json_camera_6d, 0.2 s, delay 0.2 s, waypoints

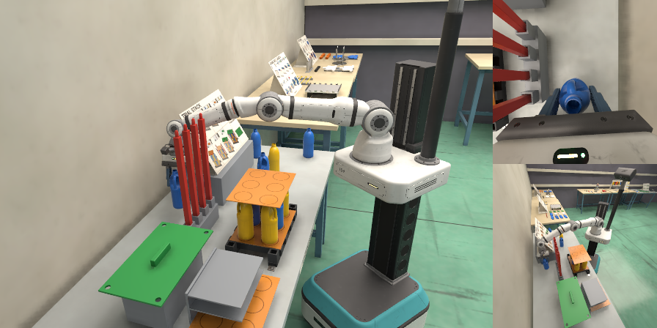R -281 81 1482, -4 99 15, -96 -8 27, 54. Base. Camera 868, -5 -90 -43
{"arm": {"position": [-0.281, 0.081, 1.482], "rotation": [-0.276, 0.134, -0.952, -0.960, -0.082, 0.267], "gripper": 0.054}, "base": [0.000, 0.000, 0.000]}

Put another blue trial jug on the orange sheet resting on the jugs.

{"arm": {"position": [-0.258, 0.016, 1.470], "rotation": [-0.490, 0.102, -0.866, -0.864, -0.185, 0.467], "gripper": 0.050}, "base": [0.000, 0.000, 0.000]}
